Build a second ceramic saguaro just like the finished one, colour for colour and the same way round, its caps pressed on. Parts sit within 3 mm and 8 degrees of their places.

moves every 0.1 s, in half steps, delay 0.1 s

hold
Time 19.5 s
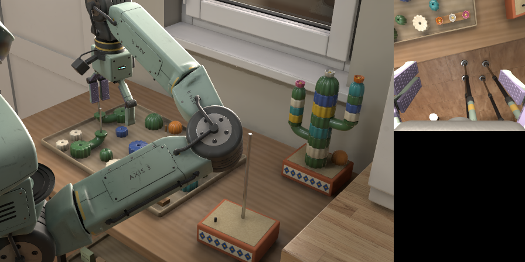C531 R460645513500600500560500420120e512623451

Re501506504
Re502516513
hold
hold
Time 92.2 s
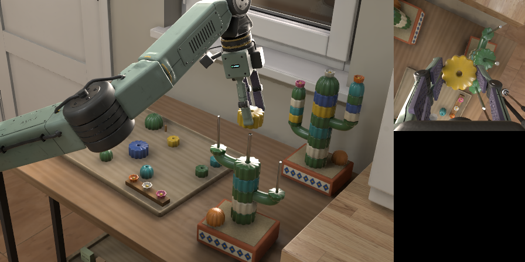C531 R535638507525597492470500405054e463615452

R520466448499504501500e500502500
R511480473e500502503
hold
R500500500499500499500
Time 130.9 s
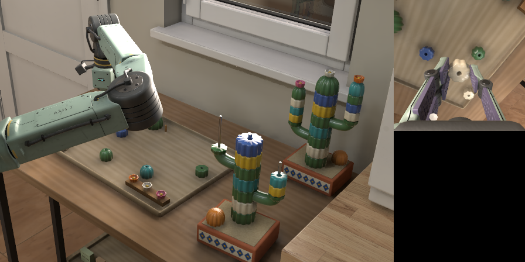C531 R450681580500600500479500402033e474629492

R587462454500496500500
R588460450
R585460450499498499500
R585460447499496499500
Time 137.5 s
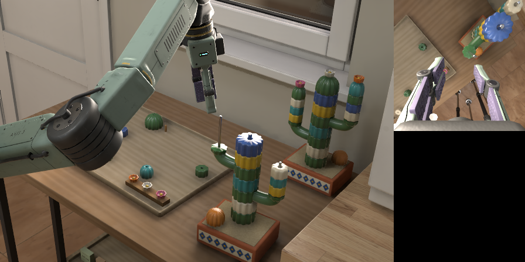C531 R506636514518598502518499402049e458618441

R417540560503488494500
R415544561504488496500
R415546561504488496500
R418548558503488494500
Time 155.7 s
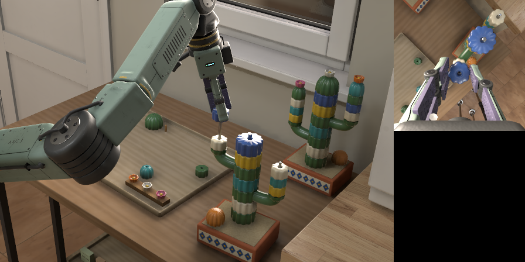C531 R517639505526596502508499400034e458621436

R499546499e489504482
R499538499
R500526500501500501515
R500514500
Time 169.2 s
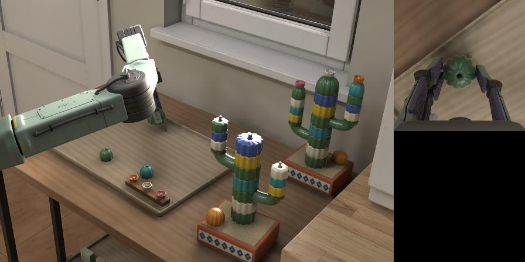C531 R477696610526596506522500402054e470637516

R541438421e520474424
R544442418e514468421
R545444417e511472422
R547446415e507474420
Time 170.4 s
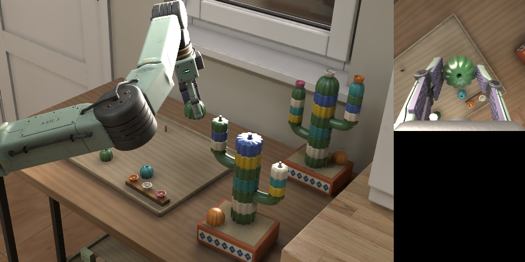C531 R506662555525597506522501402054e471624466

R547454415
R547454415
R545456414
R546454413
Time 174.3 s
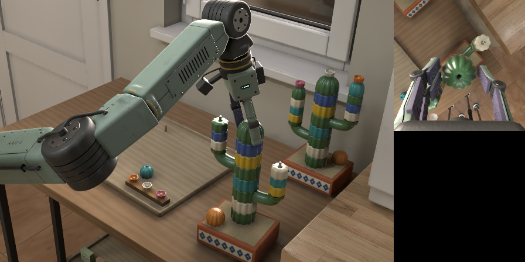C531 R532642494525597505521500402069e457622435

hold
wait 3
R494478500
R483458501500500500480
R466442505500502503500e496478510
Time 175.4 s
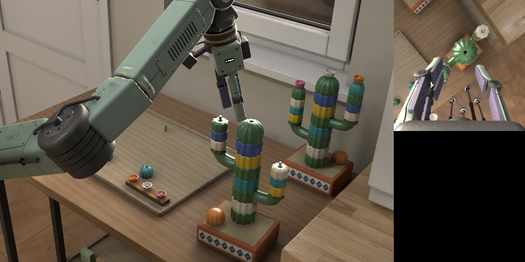C531 R520629497524597504518500402049e456618436

R409528539499504507500e483496480
R406544542499506507500e488504481
R410554543499506507500
R417560544500504508500
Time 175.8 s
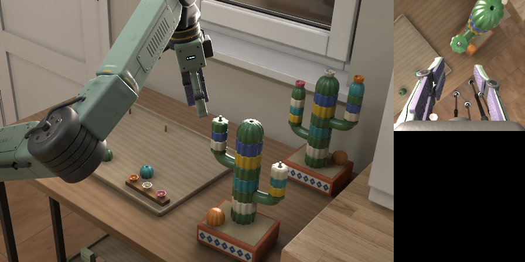C531 R501635505520598502515499401049e453618432

R417564547500504508500
R422562551500504508500
R424562555500506508500
R428562559500506508500
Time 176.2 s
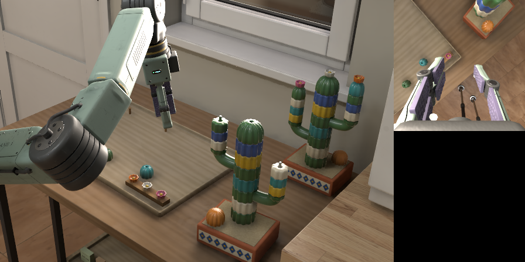C531 R484648516516599501511500401049e455620433

R431562564500504508500e522496533
R433562569500504508500e528498544
R437562570500504506500e540514555
R442562574500504506500
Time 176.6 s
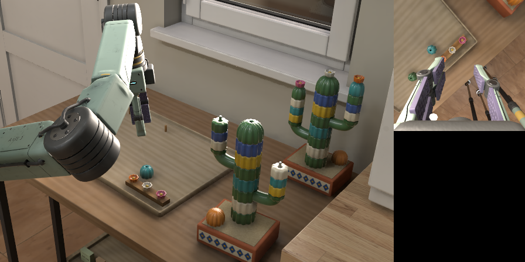C531 R469662529511599500508499400049e461621443

R446562578502506507500
R447560579502506507500
R450558579502504507500
R453558582502504507500
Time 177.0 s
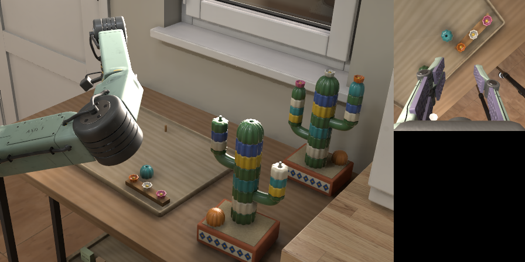C531 R457675546507600500504499400049e469622460

R456558579502504507500
R456558579502504507500
R457560577502504504500
R466552561502504504500
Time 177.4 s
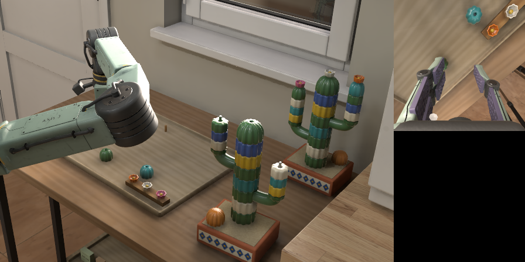C531 R448688563502600499501499400049e473625480

R475542542503504503500
R487524523503502503500
hold
hold
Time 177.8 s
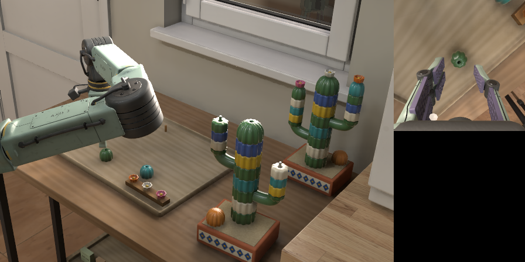C531 R443695571500600500499500400049e474628486

hold
R503518500
R503536500
R501548499
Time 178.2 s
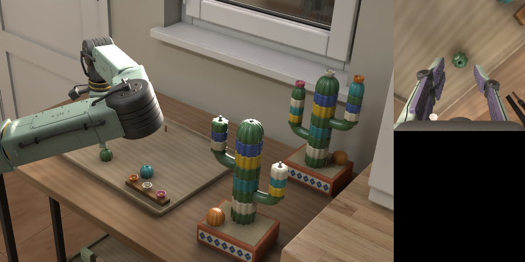C531 R443697571500600500499500400049e475630486

R500546500
R500540500
R500528500500498500474
R501514501
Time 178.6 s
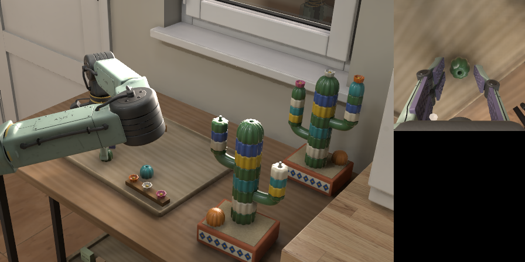C531 R443707571500600500499500400049e476634487

R500506500
R500502500
hold
hold
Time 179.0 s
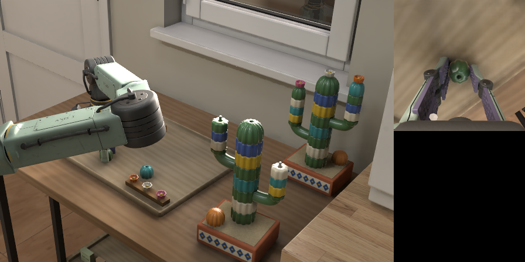C531 R443708571500600500500500400034e476634487

hold
hold
R501480499
R503456500
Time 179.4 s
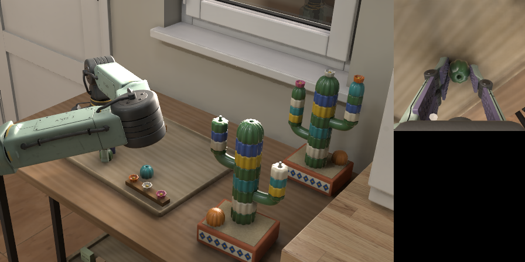C531 R443708571500600500500500400034e475634487

R508430500
R517410499
R528404496
R541402494
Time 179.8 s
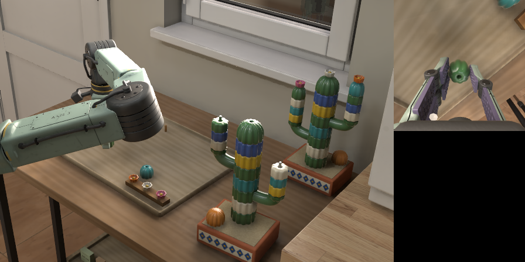C531 R446691571500600500500500400033e473626484

R555412493500498500500
R569420492
R579434490
R589446488499498499500
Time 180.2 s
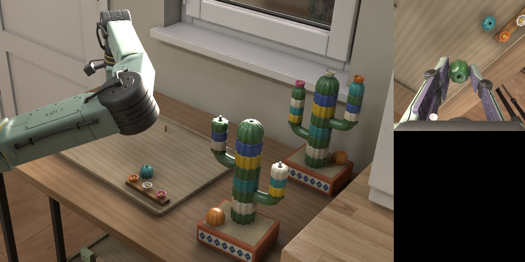C531 R459673569500600501501501400033e472621479

R597458488
R600466488
R603474485499498499500
R602480482
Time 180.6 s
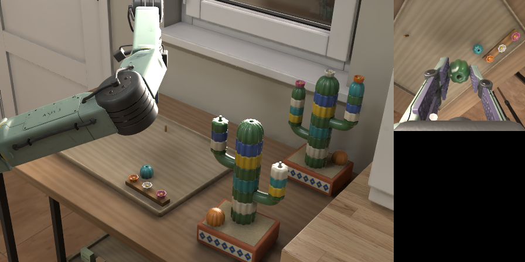C531 R480664566499600500502500400033e472621478

R601482475
R602480468
R597480458501498499500
R594480450
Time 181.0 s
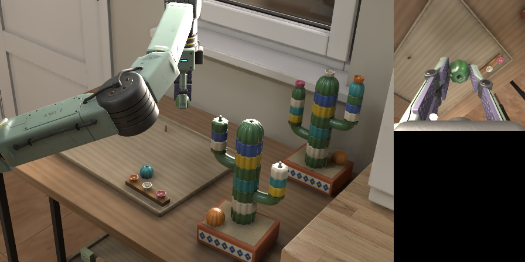C531 R501659560499600500503500400033e472622478

R588480442
R583478435499498499500
R574478427
R565480422
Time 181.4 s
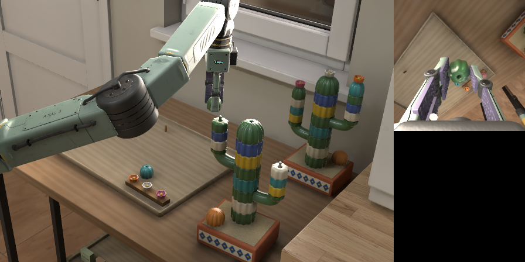C531 R520655547499600500504500400033e472622476

R559480413
R552480409500498497500
R547480405
R542482406
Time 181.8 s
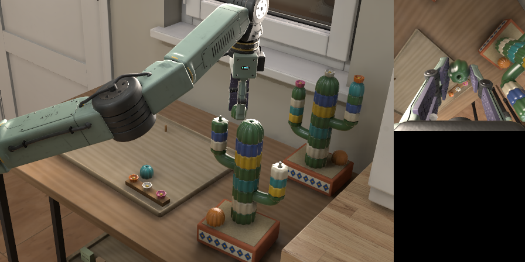C531 R532650528500600501505501400033e470621469

R540482404499498501500
R542482403
R540482407
R539482409499500499500
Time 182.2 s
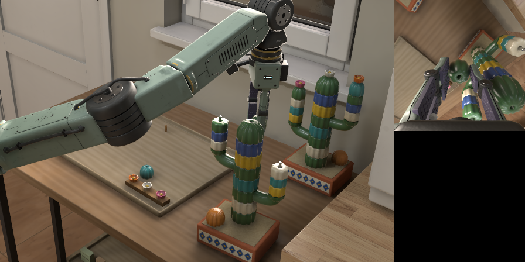C531 R541646507499600501506501400033e469619466

R533484422
R524490441499498499500
R514496470
R505498491
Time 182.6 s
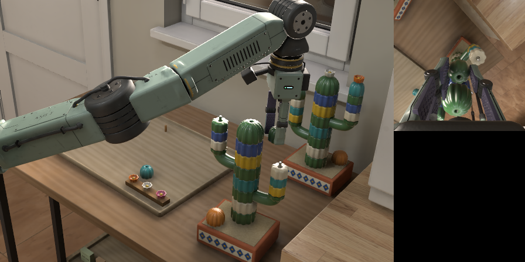C531 R547644492499600500507500400033e469618467

hold
hold
hold
hold
R500510482
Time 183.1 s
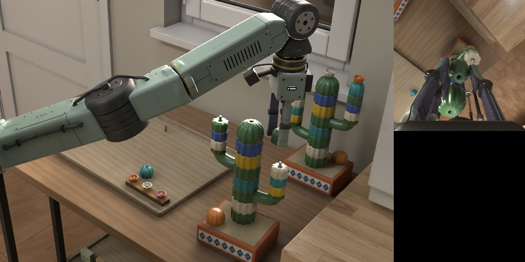C531 R548643492500600500507500400033e469618467

R502522464500502500500
R504528463
R503528473
R501522487
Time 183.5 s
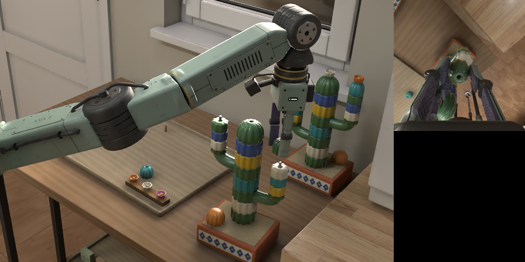C531 R548647486500600500506500400033e468620461

R500516494
R500514500
R500512500
R500508500
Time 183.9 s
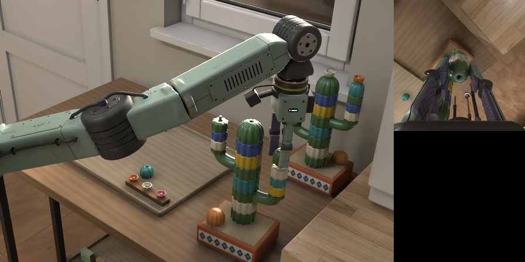C531 R548651484500600500506500400033e468622458

hold
hold
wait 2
R500506500
R500510500
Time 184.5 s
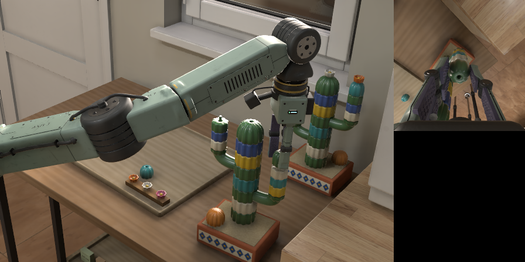C531 R548652484500600500506500400033e468623457

R500514500
R500516500
hold
hold
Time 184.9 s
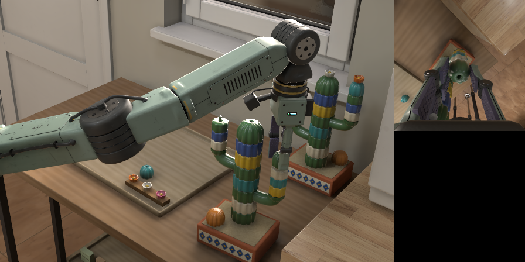C531 R548653484500600500506500400033e468623456

hold
hold
R501506499
R501504499
hold
